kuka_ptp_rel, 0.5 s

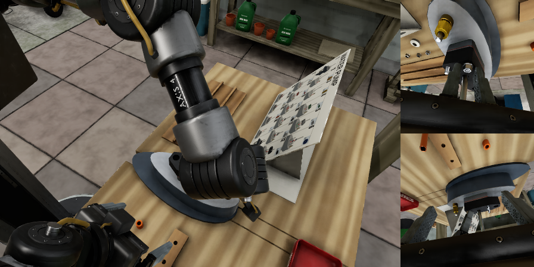R joints 87 27 -97 119 -48 -16 102, 469 -9 992, 17 56 -81, -96 29 0, 110. L joints 101 -11 -148 62 -70 49 -72, 544 159 947, -34 32 -88, -70 -72 0, 22. Torso joints 790. Base. Camera 602 -128 1468, -18 61 -77, 94 34 5

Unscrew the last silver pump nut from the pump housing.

R: PTP_REL {A1 0.08, A2 0.04, A3 0.04, A4 0.07, A5 -0.05, A6 0.05, A7 0.08}
L: PTP_REL {A1 1.81, A2 0.27, A3 4.73, A4 8.58, A5 -1.47, A6 -13.50, A7 -12.24}
